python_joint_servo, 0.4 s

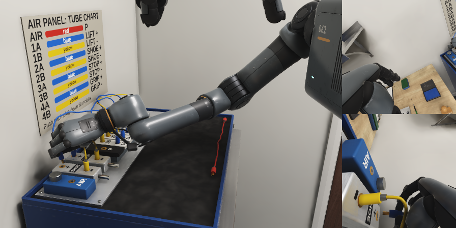R joints 36 22 -43 72 -13 -24 9, 763 -68 75, 75 -22 -63, 51 80 32, 0, tips 17 34 108, 25 57 109, 6 45 64, -14 43 56. L joints 71 128 -44 114 -63 73 -164, 422 332 441, 0 0 -100, -100 0 0, 96, tips 17 13 122, 29 -106 123, 6 -107 125, -18 -107 121. Torso joints 795. Base. Camera 460 652 453, 1 -94 -35, -100 -1 0
right.servo_j([0.633, 0.378, -0.745, 1.253, -0.231, -0.427, 0.161])
right.gripper.move(0.000)
right.move_thumb(0.017, 0.034, 0.108)
right.move_index(0.025, 0.057, 0.109)
right.move_middle(0.006, 0.045, 0.064)
right.move_ring(-0.014, 0.043, 0.056)
left.servo_j([1.247, 2.230, -0.773, 1.983, -1.108, 1.275, -2.868])
left.gripper.move(0.096)
left.move_thumb(0.017, 0.013, 0.122)
left.move_index(0.029, -0.106, 0.123)
left.move_middle(0.006, -0.107, 0.125)
left.move_ring(-0.018, -0.107, 0.121)
torso.move(0.795)
base.move(0.000, 0.000, 0.000)

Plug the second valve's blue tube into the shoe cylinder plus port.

right.servo_j([0.628, 0.371, -0.738, 1.244, -0.249, -0.418, 0.162])
right.move_thumb(0.018, 0.039, 0.106)
right.move_index(0.025, 0.052, 0.107)
right.move_middle(0.006, 0.044, 0.065)
right.move_ring(-0.014, 0.042, 0.057)
left.servo_j([1.247, 2.230, -0.774, 1.982, -1.108, 1.275, -2.869])
